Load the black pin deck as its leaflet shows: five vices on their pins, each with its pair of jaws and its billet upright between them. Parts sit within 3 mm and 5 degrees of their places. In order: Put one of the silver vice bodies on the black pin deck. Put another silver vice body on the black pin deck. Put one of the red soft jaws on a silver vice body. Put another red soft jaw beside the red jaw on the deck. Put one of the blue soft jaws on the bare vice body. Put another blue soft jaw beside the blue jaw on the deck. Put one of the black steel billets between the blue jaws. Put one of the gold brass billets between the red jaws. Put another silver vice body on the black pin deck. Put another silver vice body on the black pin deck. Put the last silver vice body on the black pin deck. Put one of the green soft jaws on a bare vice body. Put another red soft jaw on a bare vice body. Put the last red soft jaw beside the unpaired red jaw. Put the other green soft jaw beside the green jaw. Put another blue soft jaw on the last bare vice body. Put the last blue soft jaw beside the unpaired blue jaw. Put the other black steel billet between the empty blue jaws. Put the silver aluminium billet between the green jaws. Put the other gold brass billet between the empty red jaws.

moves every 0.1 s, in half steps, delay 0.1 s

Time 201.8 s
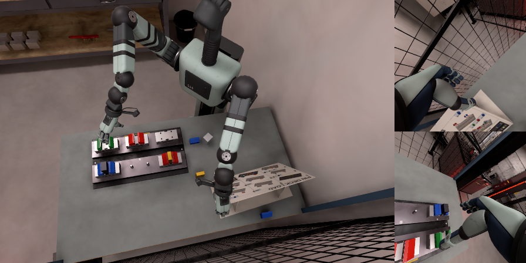C566 R423739348500600500443500418081t513490603i518589604m503590605r489590602e440661433 L537739277496598520478479595050t513492604i518430605m503429605r489429602e549657358

L614484522513498503500
L615486521513496503500
L615486521513496505500
L612484523513498505500
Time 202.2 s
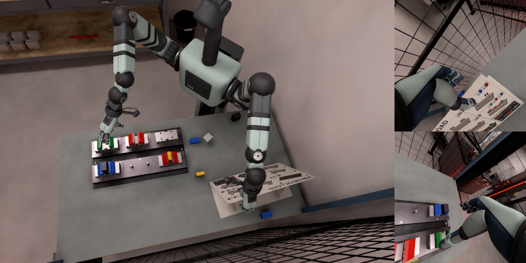C566 R423739348500600500443500418081t513490603i518589604m503590605r489590602e440661433 L561736282494595530477470592050t513492604i518430605m503429605r489429602e562655360

L614484524513498503500
L614486522513498503500
L612486523513496503500
L611486521513496503500
